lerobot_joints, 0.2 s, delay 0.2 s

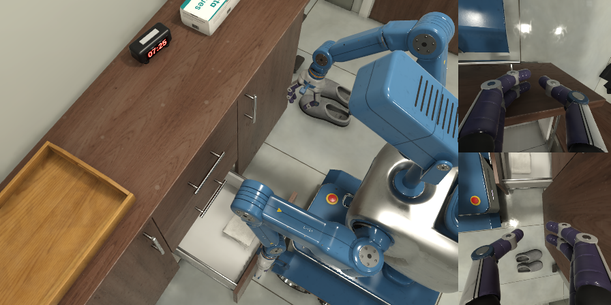R joints 164 13 119 3 -36 -6, 482 -214 610, 15 24 -96, 99 -3 14, 36, tips 0 -27 145, 12 26 147, -12 26 146. L joints 107 6 127 37 27 -130, 320 300 274, 1 25 -97, 0 97 25, 12, tips 0 15 146, 12 -14 146, -12 -14 146. Torso joints 287. Camera 213 629 1955, 25 -36 -90, -85 -53 -2
{"right_j1.pos": 164.1, "right_j2.pos": 13.4, "right_j3.pos": 119.0, "right_j4.pos": 2.9, "right_j5.pos": -36.2, "right_j6.pos": -6.2, "right_grip.pos": 28, "right_thumb_x.pos": 0.0, "right_thumb_y.pos": -26.9, "right_thumb_z.pos": 145.2, "right_index_x.pos": 11.5, "right_index_y.pos": 25.9, "right_index_z.pos": 146.5, "right_middle_x.pos": -11.5, "right_middle_y.pos": 26.3, "right_middle_z.pos": 146.3, "left_j1.pos": 107.4, "left_j2.pos": 6.1, "left_j3.pos": 126.8, "left_j4.pos": 36.9, "left_j5.pos": 27.3, "left_j6.pos": -129.9, "left_grip.pos": 10, "left_thumb_x.pos": 0.0, "left_thumb_y.pos": 15.2, "left_thumb_z.pos": 145.6, "left_index_x.pos": 11.5, "left_index_y.pos": -14.2, "left_index_z.pos": 146.5, "left_middle_x.pos": -11.5, "left_middle_y.pos": -13.7, "left_middle_z.pos": 146.4, "t1.pos": 287.2}

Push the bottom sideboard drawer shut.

{"right_j1.pos": 164.1, "right_j2.pos": 13.4, "right_j3.pos": 118.9, "right_j4.pos": 2.9, "right_j5.pos": -36.2, "right_j6.pos": -6.2, "right_grip.pos": 29, "right_thumb_x.pos": 0.0, "right_thumb_y.pos": -26.7, "right_thumb_z.pos": 145.2, "right_index_x.pos": 11.5, "right_index_y.pos": 26.6, "right_index_z.pos": 146.6, "right_middle_x.pos": -11.5, "right_middle_y.pos": 27.1, "right_middle_z.pos": 146.1, "left_j1.pos": 107.5, "left_j2.pos": 6.7, "left_j3.pos": 122.0, "left_j4.pos": 36.4, "left_j5.pos": 25.1, "left_j6.pos": -131.0, "left_grip.pos": 10, "left_thumb_x.pos": 0.0, "left_thumb_y.pos": 15.0, "left_thumb_z.pos": 145.4, "left_index_x.pos": 11.5, "left_index_y.pos": -14.4, "left_index_z.pos": 146.4, "left_middle_x.pos": -11.5, "left_middle_y.pos": -14.0, "left_middle_z.pos": 146.4, "t1.pos": 287.2}
